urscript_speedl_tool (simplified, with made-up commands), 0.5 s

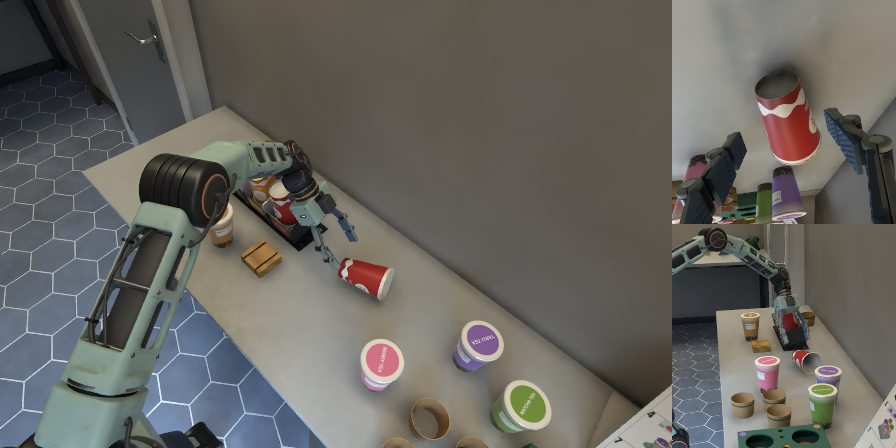R 67 806 572, 52 81 -28, 47 0 88, 87. Base. Camera 915, 5 78 63, 100 -6 0

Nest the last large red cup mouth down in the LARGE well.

speedl(in_tool([0.044, 0.001, 0.131, 0.00, 0.00, 0.00]), a=5)
rq_move(94)
set_base([0.000, 0.000, 0.000])
